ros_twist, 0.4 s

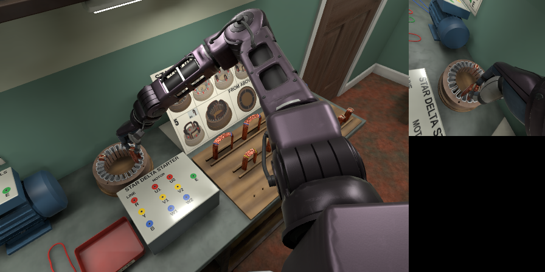R 432 -443 136, 0 14 -99, 94 -33 -4, 0, tips 13 29 104, 14 46 105, 5 37 58, -9 35 51, -18 34 47. Base. Camera 210 4 674, 1 -67 -74, -100 3 -4

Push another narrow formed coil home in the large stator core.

twist: {linear: {x: 0.000, y: 0.004, z: -0.034}, angular: {x: 0.00, y: 0.02, z: 0.01}}
gripper: {position: 0.000}
thumb: {thumb_x: 0.000, thumb_y: 0.000, thumb_z: 0.000}
index: {index_x: 0.000, index_y: 0.000, index_z: 0.000}
middle: {middle_x: 0.000, middle_y: 0.000, middle_z: 0.000}
ring: {ring_x: 0.000, ring_y: 0.000, ring_z: 0.000}
little: {little_x: 0.000, little_y: 0.000, little_z: 0.000}
cmd_vel: {linear: {x: 0.000, y: 0.000}, angular: {z: 0.000}}
